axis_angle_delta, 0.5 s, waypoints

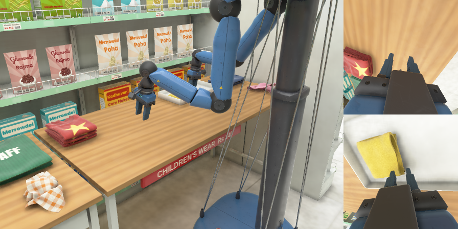R 614 -266 856, 5 21 -98, -5 -98 -21, 30. L 389 371 942, 26 -1 -97, -96 5 -26, 40. Base. Camera -518 1152 1454, 62 -67 -40, -74 -68 -1

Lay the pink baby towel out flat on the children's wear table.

right position: -1.1 -0.9 2.2; rotation: 0.32 -0.93 -0.18 2.6; gripper: 4.2
left position: 0.0 0.0 0.0; rotation: -0.15 -0.99 -0.04 0.1
base: 0.0 0.0 0.0
